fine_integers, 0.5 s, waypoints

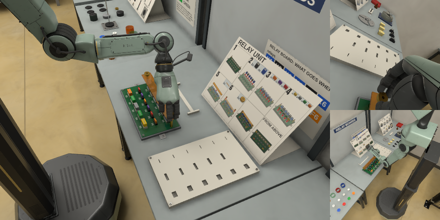R 534 -266 89, 1 0 -100, -35 -94 0, 16, tips 19 37 148, 32 72 150, 8 73 149, -14 51 67. Base. Camera 228 -876 784, 30 64 -71, 91 -42 -1
53381,-26584,8942,-30898,5591,-122,1644,1935,3734,14828,3177,7230,14987,794,7345,14911,-1362,5097,6728,0,0,0

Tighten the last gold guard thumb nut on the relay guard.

53339,-26538,8972,-26866,16291,-71,256,2110,5072,14460,2912,6490,14776,773,6735,14666,-1360,5101,6720,2,0,1
